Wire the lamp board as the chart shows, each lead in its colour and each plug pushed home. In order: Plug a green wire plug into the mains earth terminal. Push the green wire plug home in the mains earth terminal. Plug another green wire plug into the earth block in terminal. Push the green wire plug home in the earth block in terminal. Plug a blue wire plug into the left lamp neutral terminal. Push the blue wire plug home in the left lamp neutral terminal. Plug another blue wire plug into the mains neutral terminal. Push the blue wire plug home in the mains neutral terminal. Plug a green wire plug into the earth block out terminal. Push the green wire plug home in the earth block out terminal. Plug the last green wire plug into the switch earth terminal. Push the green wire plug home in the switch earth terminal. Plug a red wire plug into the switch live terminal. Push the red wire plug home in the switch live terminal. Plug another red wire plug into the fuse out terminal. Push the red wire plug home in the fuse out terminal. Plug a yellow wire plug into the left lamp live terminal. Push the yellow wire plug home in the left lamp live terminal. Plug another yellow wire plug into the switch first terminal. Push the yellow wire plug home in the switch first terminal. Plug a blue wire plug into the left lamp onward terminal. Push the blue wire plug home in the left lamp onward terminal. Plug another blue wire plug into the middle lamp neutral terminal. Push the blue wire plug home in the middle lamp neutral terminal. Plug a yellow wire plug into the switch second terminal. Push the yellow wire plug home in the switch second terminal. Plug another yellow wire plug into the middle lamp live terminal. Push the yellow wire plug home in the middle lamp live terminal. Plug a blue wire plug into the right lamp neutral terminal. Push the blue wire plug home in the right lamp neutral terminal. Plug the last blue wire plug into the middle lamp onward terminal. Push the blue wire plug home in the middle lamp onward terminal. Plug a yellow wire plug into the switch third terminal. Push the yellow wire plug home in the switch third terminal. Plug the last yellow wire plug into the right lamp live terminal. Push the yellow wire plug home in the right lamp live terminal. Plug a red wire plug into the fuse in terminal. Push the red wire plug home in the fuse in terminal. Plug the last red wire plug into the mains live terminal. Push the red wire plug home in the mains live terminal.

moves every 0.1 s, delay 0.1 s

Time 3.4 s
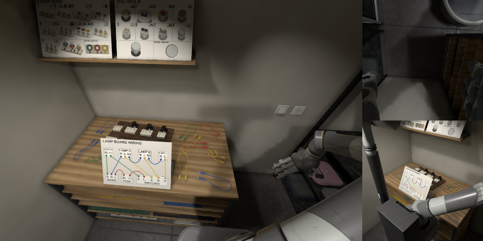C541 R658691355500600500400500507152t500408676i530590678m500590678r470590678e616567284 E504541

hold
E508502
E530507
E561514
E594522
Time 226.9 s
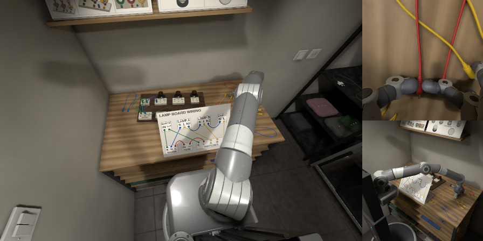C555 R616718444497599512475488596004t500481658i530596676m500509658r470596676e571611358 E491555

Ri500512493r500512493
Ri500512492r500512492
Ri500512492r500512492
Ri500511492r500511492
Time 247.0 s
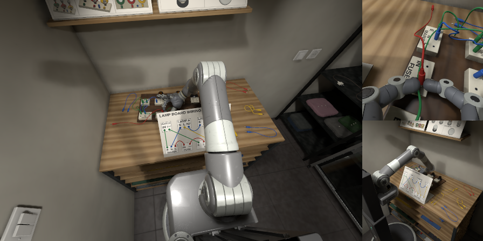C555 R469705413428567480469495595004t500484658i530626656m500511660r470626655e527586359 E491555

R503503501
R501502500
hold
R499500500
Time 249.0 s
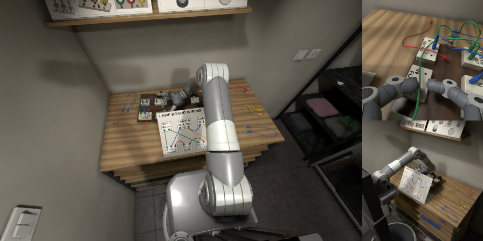C555 R468700413422558476469497595012t500481658i530625657m500516660r470624657e531590361 E491555

Rt500497500m500503500
hold
hold
hold
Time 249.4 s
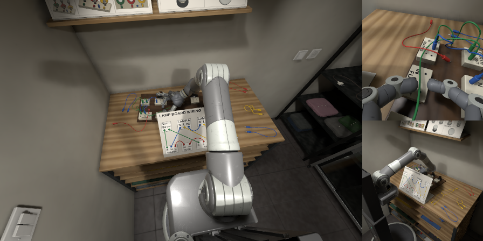C555 R468700413422557476469497595015t500480658i530625657m500518660r470624657e531590361 E491555

R501498501
R508493503
R516486506500500499500e503492497
R522478507501500497500e502483494
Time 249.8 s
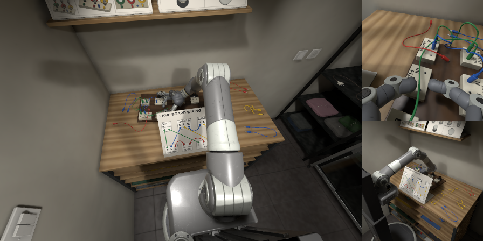C555 R471698414422558476469497595018t500478658i530625657m500519660r470624657e532589361 E491555

R524472507502500494500
R526464508502500488500
R526460507502500481500
R518461505502499473500
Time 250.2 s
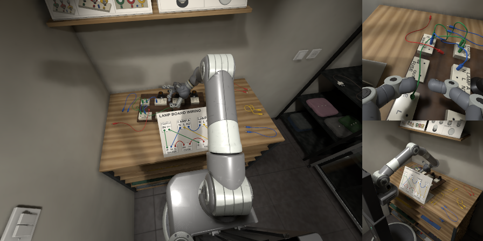C555 R483682418433571479469500595018t500478658i530625657m500519660r470624657e530573353 E491555

R508465503502497468500
R491464501503493470500
R475465497504486475500
R459475492505476483500
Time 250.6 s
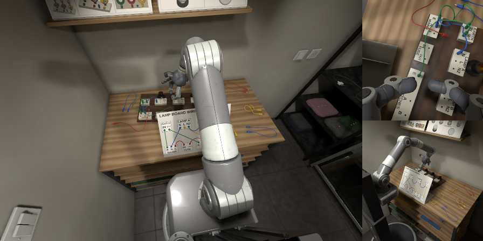C555 R484669418466592479464508593018t500478658i530625657m500519660r470624657e517563345 E491555

R447488489505468491500
R445498488504465495500
R448502488504464496500
R451503488505464497500e468515494
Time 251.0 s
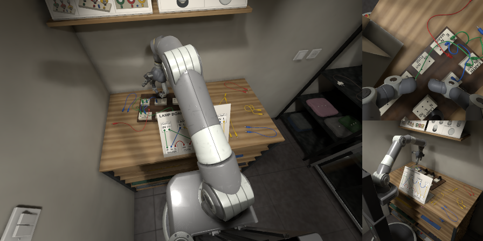C555 R462664414489597476426508567018t500478658i530625657m500519660r470624657e502565341 E491555

R453504489506465498500
R456505490507465499500
R458506490507465499500
R459506490506465500500
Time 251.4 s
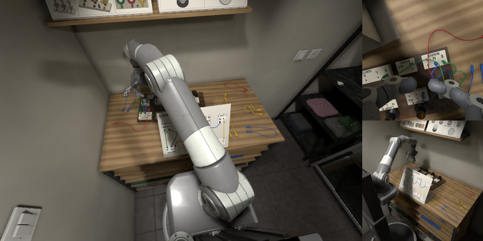C555 R442666409504599484402507519018t500478658i530625657m500519660r470624657e489571338 E491555

R460506490506465502500
R461506491506466503500
R462504491506466503500
R462504491506465504500
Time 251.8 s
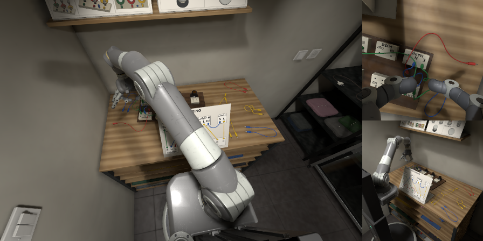C555 R424669405507600495406505466018t500478658i530625657m500519660r470624657e481574335 E491555

R461505490505465505500
R461507489504466505500
R461510489504466506500
R462515490503465506500
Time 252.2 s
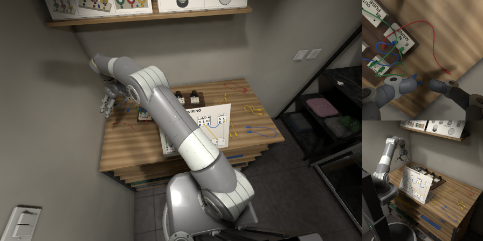C555 R405672400499600505442503419018t500478658i530625657m500519660r470624657e476576332 E491555

R464519492502465507500
R465527493501466507500
R468535494500467507500
R472544495499467507500
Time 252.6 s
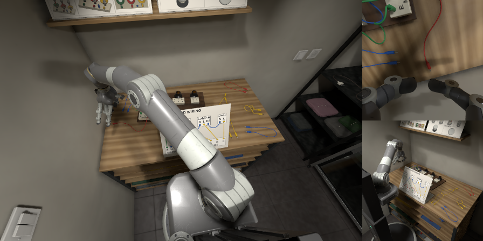C555 R391682396489599503485502401018t500478658i530625657m500519660r470624657e473584334 E491555

R478548497499471506500
R486544498499481504500
R491535498499492503500
R496519499500498502500
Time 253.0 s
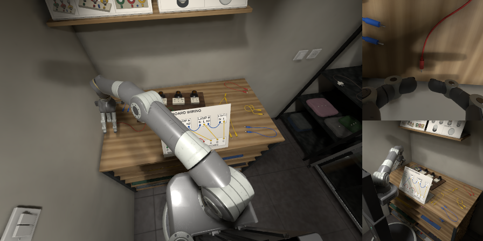C555 R382701394483598496522500402018t500478658i530625657m500519660r470624657e469605338 E491555

hold
hold
hold
R501512501
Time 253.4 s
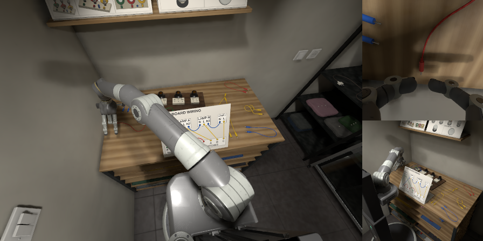C555 R381704394481598496523500403018t500478658i530625657m500519660r470624657e469609338 E491555

R501524502
R501529501
R501526501
R501522500
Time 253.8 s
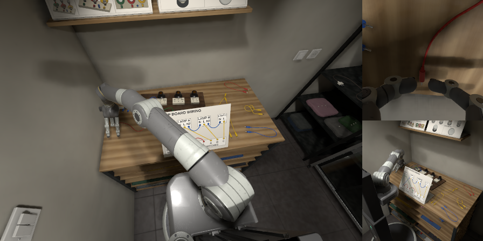C555 R382714395482598496522500403018t500478658i530625657m500519660r470624657e468615338 E491555

R501517501
R501510500
R500503500
hold
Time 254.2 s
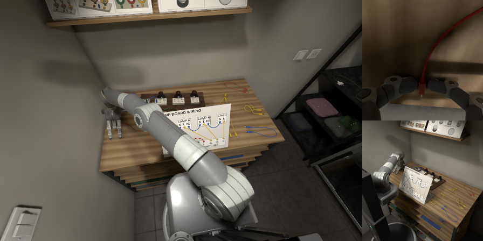C555 R382719395481598496522500403017t500479658i530625656m500519660r470624657e468621338 E491555

hold
Rt500506500m500495500
hold
Rm500495500
Rt500504500m500495500
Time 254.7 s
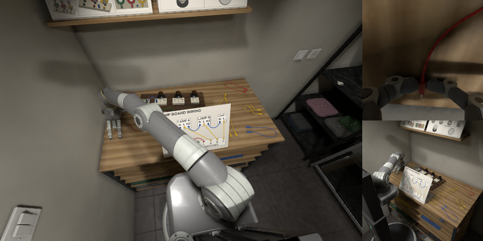C555 R382720395481598496522500403009t500483658i530625656m500515660r470624657e467622338 E491555

Rt500500501m500498500
Rt500502498i500497503m500493496r500497502
Rt500507495i500493506m500486492r500493506
Rt500511492m500481487r500493506
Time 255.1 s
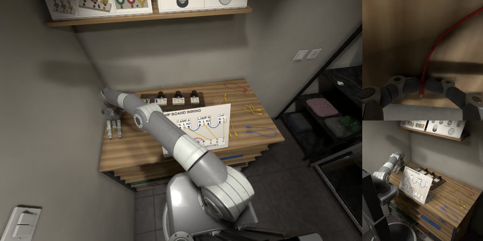C555 R382720395481598496522500403006t500484658i530625657m500513660r470623659e467622338 E491555

Ri500493506m500483489r500492506
Rt500512493i500493506m500481489r500492506
Ri500493506r500492506
Rr500492505
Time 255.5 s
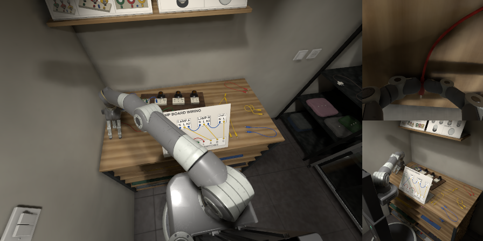C555 R382719394482598495522499403004t500485657i530623658m500512659r470613666e467622338 E491555

Ri500492506r500492505
Rr500492505
Ri500492506r500492505
Rr500492505
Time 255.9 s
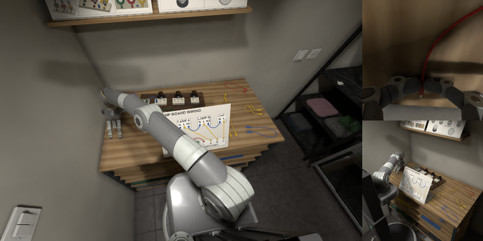C555 R382719394482598494522499403003t500485657i530622660m500512659r470607670e467622338 E491555

R499502503i500507494r500512492
Ri500509491r500512492
Ri500510490r500512492
Ri500504496r500510492
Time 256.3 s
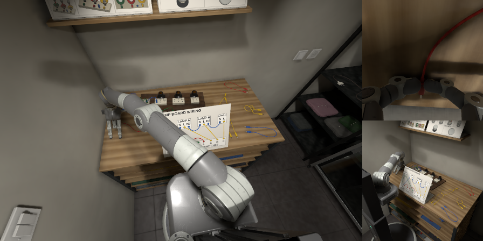C555 R382720395482598495522499403003t500485657i530627655m500512659r470615665e467622338 E491555

Rr500508493
Ri500502498
Ri500499501r500504496
hold
hold
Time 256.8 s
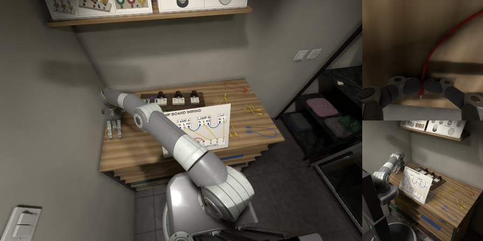C555 R382720395481598496522500403003t500485657i530628654m500512659r470621660e468621338 E491555

hold
R500489500t500508495m500487493r500503498
R501477501
R505468501500503500500
R510466499500507499500r500503497
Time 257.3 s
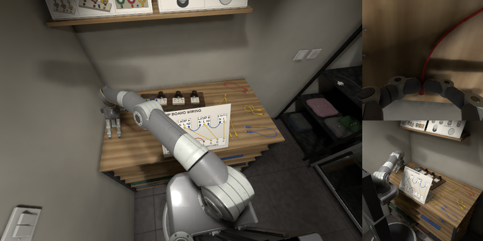C555 R382713395481598496522500402003t500485657i530628654m500512659r470623659e469612339 E491555

R514460499500511499500
R516454498499515499500
R518449499499517499500
R519449500500519498500
